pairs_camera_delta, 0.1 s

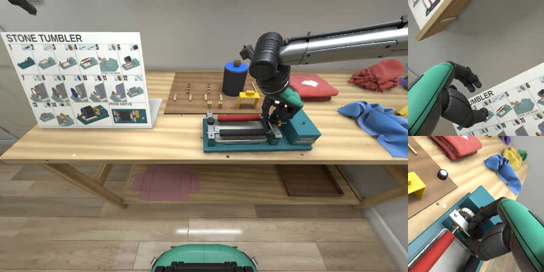R 215 -59 436, 1 64 77, 96 -21 17, 18, tips 17 32 123, 24 60 125, 8 70 126, -10 40 61, -21 39 55. L -335 -270 259, -9 20 98, 15 97 -18, 38, tips 15 -20 125, 24 -73 125, 6 -73 125, -10 -40 66, -21 -39 59. Base. Head 0 34. Camera 374, 0 -65 -76

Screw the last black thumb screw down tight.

R: position x=-2 y=+4 z=-2 rotation rx=-1.0 ry=-19.5 rz=-22.1 grip=+14 thumb thumb_x=-2 thumb_y=-8 thumb_z=+2 index index_x=+0 index_y=+13 index_z=+0 middle middle_x=-2 middle_y=+0 middle_z=-1 ring ring_x=+0 ring_y=+0 ring_z=+4 little little_x=+1 little_y=+0 little_z=+4 | L: position x=+0 y=+1 z=-1 grip=-1 thumb thumb_x=+0 thumb_y=+0 thumb_z=+0 index index_x=+0 index_y=+0 index_z=+0 middle middle_x=+0 middle_y=+0 middle_z=+0 ring ring_x=+0 ring_y=+0 ring_z=+0 little little_x=+0 little_y=+0 little_z=+0 | base forward=+0 left=+0 turn_left=+0.0
